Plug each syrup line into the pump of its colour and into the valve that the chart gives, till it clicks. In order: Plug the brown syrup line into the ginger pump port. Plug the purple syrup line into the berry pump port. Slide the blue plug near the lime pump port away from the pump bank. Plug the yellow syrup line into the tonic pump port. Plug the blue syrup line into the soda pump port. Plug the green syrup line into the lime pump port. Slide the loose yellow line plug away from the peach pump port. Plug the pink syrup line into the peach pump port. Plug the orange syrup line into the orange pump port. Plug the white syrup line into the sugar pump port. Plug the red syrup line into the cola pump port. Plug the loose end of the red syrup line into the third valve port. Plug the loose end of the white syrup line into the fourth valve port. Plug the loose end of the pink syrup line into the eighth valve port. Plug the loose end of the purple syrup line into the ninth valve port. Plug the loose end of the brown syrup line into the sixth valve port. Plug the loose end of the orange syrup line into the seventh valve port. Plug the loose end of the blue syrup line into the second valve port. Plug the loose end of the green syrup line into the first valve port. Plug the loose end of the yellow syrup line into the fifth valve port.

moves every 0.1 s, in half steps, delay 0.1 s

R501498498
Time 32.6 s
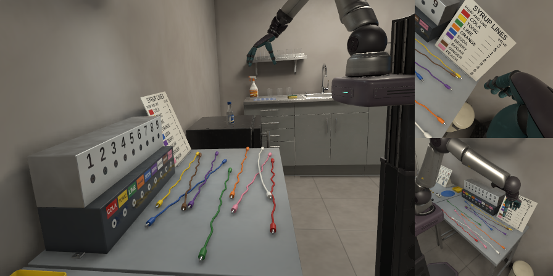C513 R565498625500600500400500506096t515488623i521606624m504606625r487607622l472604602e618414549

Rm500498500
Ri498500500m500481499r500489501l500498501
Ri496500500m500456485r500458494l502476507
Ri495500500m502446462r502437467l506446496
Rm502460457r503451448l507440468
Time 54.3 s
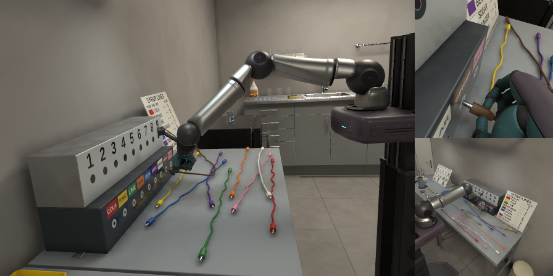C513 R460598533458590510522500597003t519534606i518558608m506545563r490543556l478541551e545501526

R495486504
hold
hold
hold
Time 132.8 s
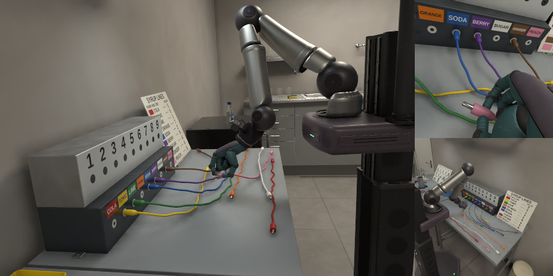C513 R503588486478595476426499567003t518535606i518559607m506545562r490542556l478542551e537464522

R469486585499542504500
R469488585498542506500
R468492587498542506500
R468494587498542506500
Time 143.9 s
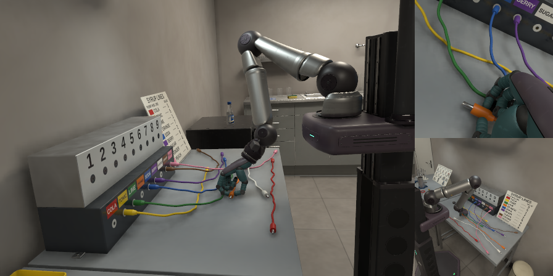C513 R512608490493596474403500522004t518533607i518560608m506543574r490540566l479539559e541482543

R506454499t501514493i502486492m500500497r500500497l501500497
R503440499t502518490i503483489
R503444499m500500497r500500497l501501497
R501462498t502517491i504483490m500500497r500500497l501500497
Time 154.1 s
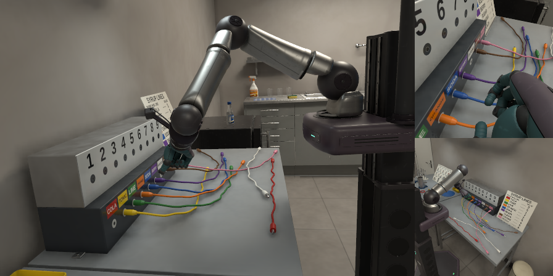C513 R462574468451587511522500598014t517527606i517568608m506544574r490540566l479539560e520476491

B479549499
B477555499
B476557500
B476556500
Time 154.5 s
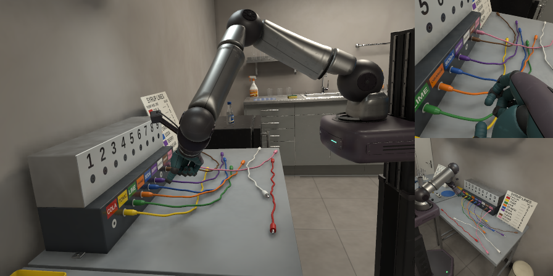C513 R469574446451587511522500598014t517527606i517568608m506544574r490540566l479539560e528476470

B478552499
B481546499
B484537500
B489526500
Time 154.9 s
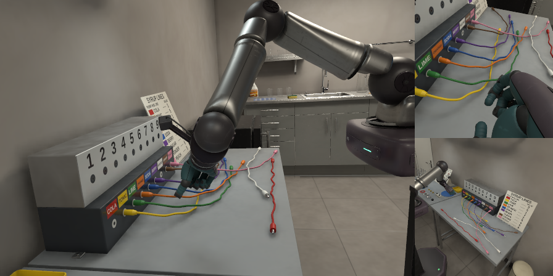C513 R478574422451587511522500597014t517527606i517568608m506544574r490540566l479539560e536476446

B494514500
hold
hold
hold
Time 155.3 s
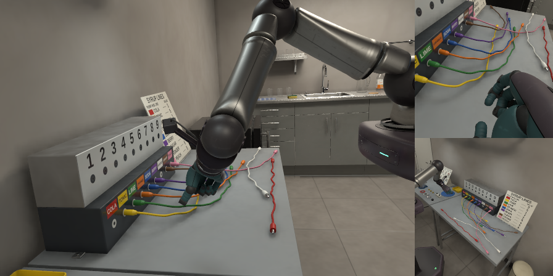C513 R480574415451587511522500597014t517526606i517568608m506544574r490540566l479539560e539476439

hold
hold
hold
hold
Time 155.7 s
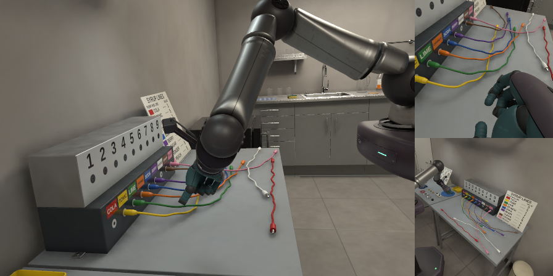C513 R480574415451587511522500597014t517526606i517568608m506544574r490540566l479539560e539476439

hold
R513500513500492500500
R524500528501482498500
R538500547502470497500
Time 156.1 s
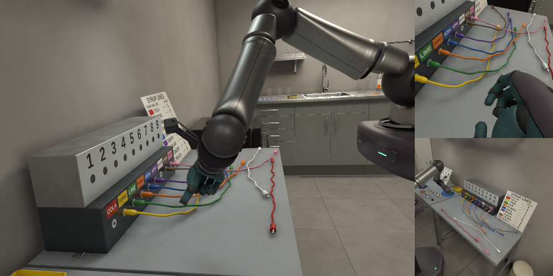C513 R481574416451587510520500598014t517526606i517568608m506544574r490540566l479539560e539475439

R546500557503464495500
R550502562503460495500
R551502561503458495500
R553504562503458495500
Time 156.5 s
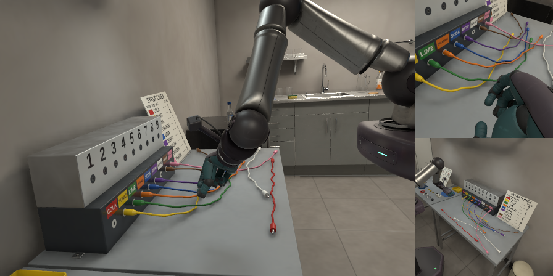C513 R489575426452588501497497600014t517526606i517568608m506544574r490540566l479539560e545468448

R553504562503458495500
R551504563503458495500
R551502561503458495500
R553504562503458495500e560472555
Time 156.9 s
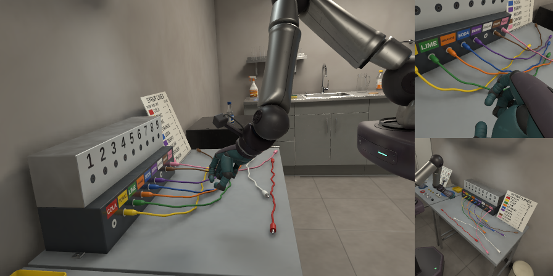C513 R498576437456589490470496595014t517526606i517568608m506544574r490540566l479539560e555460457

R553504562503458495500e562476558
R553504562502458497500
R551502561504458498500
R552504559503458495500
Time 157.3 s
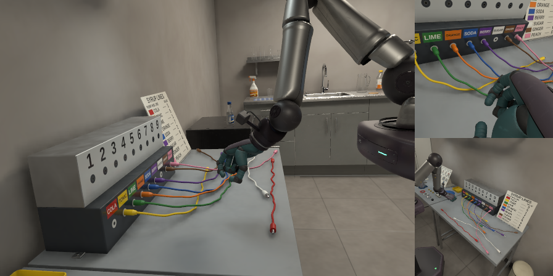C513 R507577447463591481446495584014t517526606i517568608m506544574r490540566l479539560e566455467

R550504558503458495500
R549504559503458495500
R549502559502458497500
R549502559502458497500
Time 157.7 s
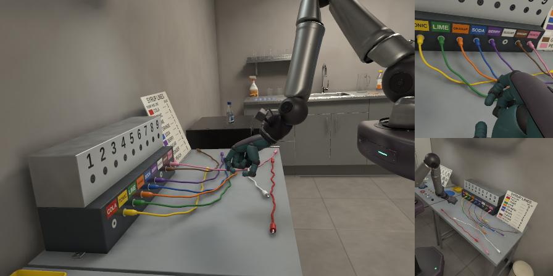C513 R516578458471592475426495567014t517526606i517568608m506544574r490540566l479539560e579453477

R549502559504458498500
R549504559505458496500
R550504558503456495500
R549506557503456495500
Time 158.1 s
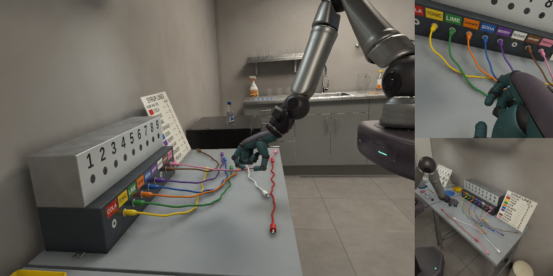C513 R525579468481594471411496545014t517526606i517568608m506544574r490540566l479539560e598455488

R549510557503458495500
R545516554504458498500
R542524552504458498500
R540536548504458498500
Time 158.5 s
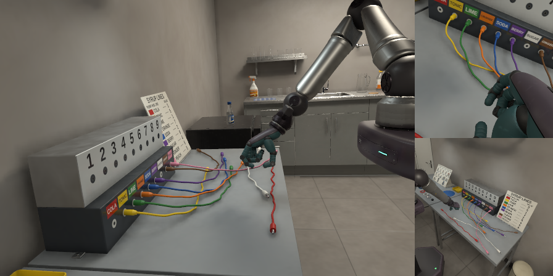C513 R534581478492595469402498519014t517526606i517568608m506544574r490540566l479539560e623468501

R534548542504458498500e576620537
R525566531504460498500e541616532
R515580520504462498500
R508580510504470498500
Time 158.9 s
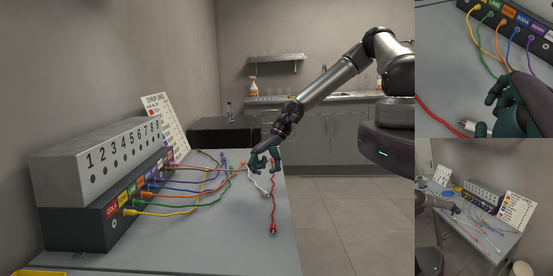C513 R540591486501596471400499493014t517526606i517568608m506544574r490540566l479539560e639490509

R503566502503478499500
R501540498
hold
hold
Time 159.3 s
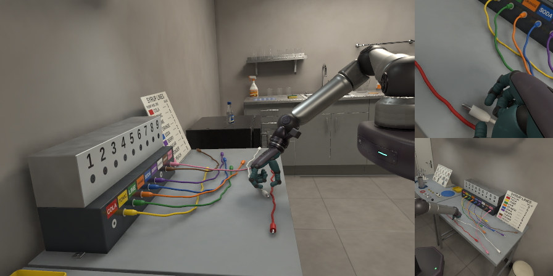C513 R541602487505596472402500480014t517526606i517568608m506544574r490540566l479539560e638504512

hold
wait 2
R498500496
hold
hold
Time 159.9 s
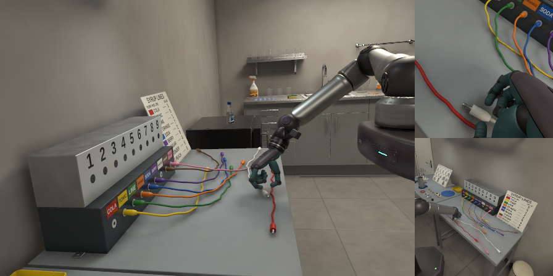C513 R541602487505596472402500480014t517526606i517568608m506544574r490540566l479539560e638504512

hold
R495506497502506501500
R491516496502510501500
R491526496503510499500
R496530499
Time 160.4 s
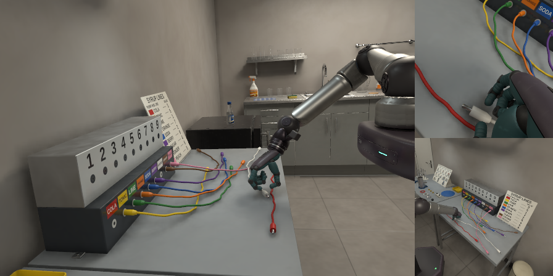C513 R540603487504596473401499483014t517526606i517568608m506544574r490540566l479539560e636504513

R498522499
R501510498500502500500
hold
Ri501495500
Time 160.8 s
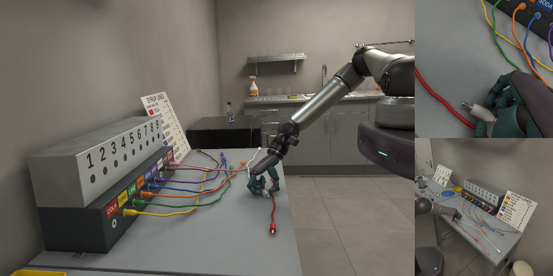C513 R539607487504596473401500486014t517527606i517568608m506544574r490540566l479539560e634504513

hold
Ri501495500
Ri500495500
Ri500495500
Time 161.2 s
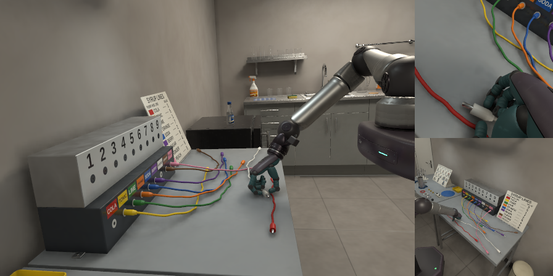C513 R539607487504596473401500486012t517527606i518563608m506544574r490540566l479539560e633504513

Ri501495500
Rt500499501i501495500
Ri501495500
Ri500495500
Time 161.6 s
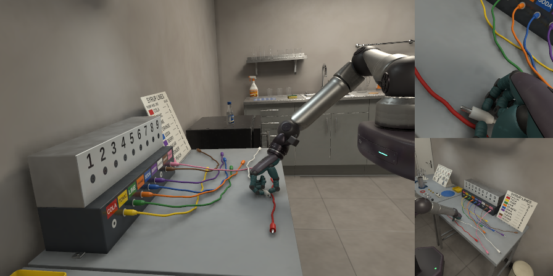C513 R539607487504596473401500486009t517527606i519557608m506544574r490540566l479539560e633504513

Ri500495500
R499490497t500504500i500497498l500500499
R501466496t501512497i502490493m500500497r500500497l500500498
R501446496t502519492i504484488l500500497
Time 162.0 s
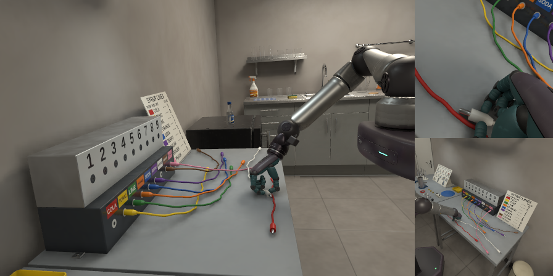C513 R539607487504596473401500486007t517527606i519553609m506544574r490540566l479539560e633504513

R501440498t501519490i504482486m500500497r500500497l501500497
R501452498m500500497r500500497
Rt500513492i503484489m500500497r500500497l501501498
Rt500508494i503488492m500500497r500500497l500500498
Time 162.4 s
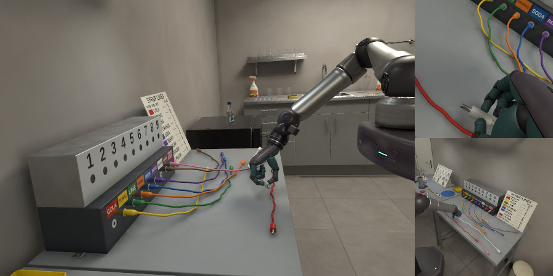C513 R539597487504596473401500486004t519531608i519555610m506544570r491540562l479539556e635497512

Rt499506495i502489493m500500497r500500497l500500498
Rm500500497l500500498
Rm500500497r499501497l500501498
R494494501500504500500
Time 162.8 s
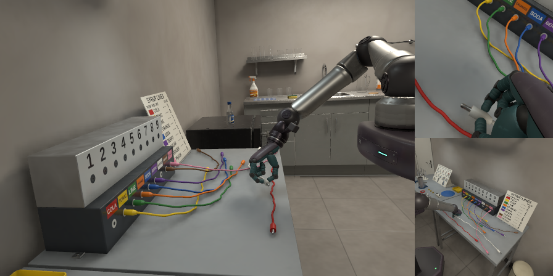C513 R539596487504596473401500486004t519531608i518556610m507544566r491540559l479539553e636497511

R484488506497514501500m500501498l500501499
R471480512497524501500
R459476518497534501500r500502499l500501499
R452472521497540501500
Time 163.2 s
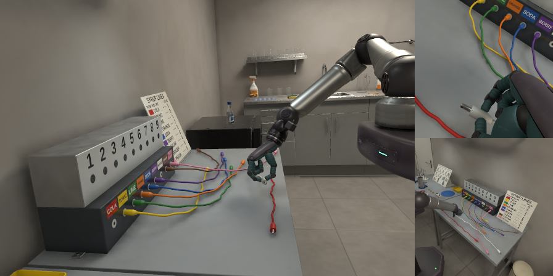C513 R536595488502596472400500494004t519531608i518556610m507545563r490541557l478541552e634494511

R449474521496544502500
R449474521496544502500
R449478521496544502500
R449480521499544502500
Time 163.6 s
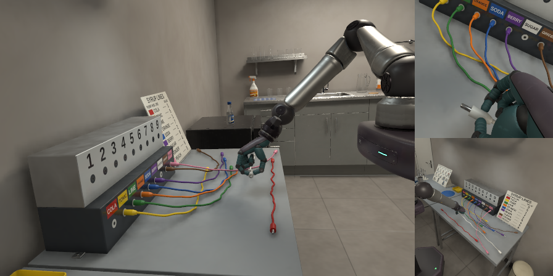C513 R527590492493595470402499520004t519531608i518556610m507545563r490542556l478541551e623482509

R448484520498544503500
R447486522498544503500i503488492
R448488523498544503500t500507494i503487491
R448490523499544502500t500509493i504485489
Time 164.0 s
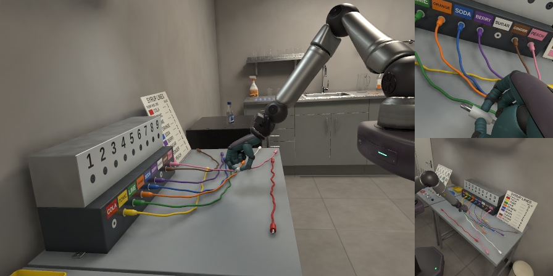C513 R517587496484594471411499546004t519531608i518556610m507545563r490542556l478541551e605470502

R448490523499544502500t500511492i504483488
R449492521499544504500t500513491i504482487
R449492521499544504500t500515490i505480485
R449494521499544504500t500516489
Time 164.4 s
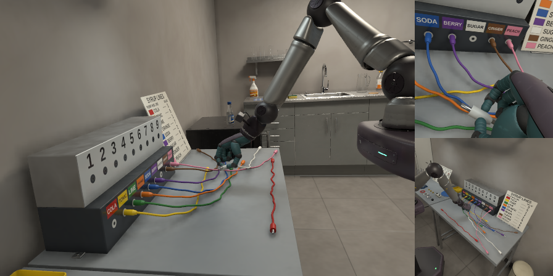C513 R507586501475593475427499569004t519531608i518556610m507545563r490542556l478541551e587464492

R448496520498544503500
R448500520498546503500i505480484
R449500521499546502500
R449498521499544502500
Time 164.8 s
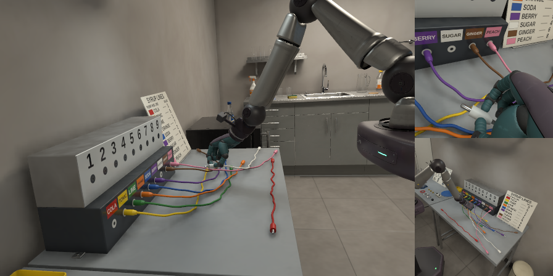C513 R497585505466592482449498586004t519531608i518556610m507545563r490542556l478541551e571462480

R449498519499544502500
R449502519499544504500
R448506520498544503500
R452512521499540502500
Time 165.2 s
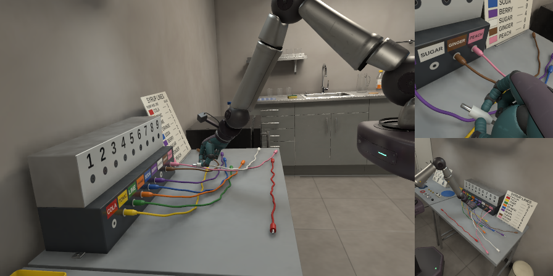C513 R487585510460591491475499597004t519531608i518556610m507545563r490542556l478541551e554464462

R453512517499532502500
R453510512501524503500e402642304
R451504508502520504500e428660331
R450512510501518503500e453668377
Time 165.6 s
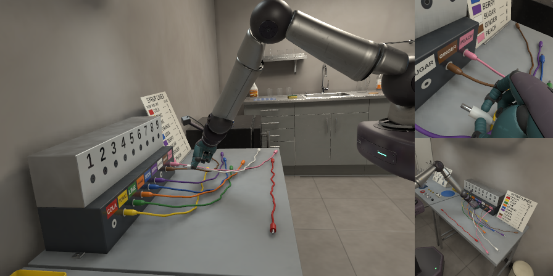C513 R478588514457590498497501600004t519531608i518556610m507545563r490542556l478541551e536481433

R443528513502518501500t500512492i504483488m500500499r500501499e470664427
R441540513502516501500t499507494i503487491l500501499e483648464
R446542512502512501500t499505495i503488492e489616495
R463534509t499506494
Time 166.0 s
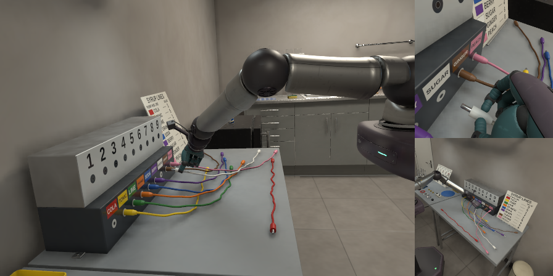C513 R467592516457590503508500600004t519531608i518556610m507545562r490543556l478542551e529509416

Rt499505495
hold
hold
hold
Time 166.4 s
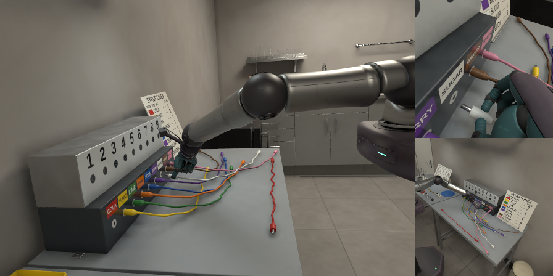C513 R462596517456590505511500599004t519531608i518556610m507545562r490543555l478542550e528518417

hold
hold
hold
R505500503
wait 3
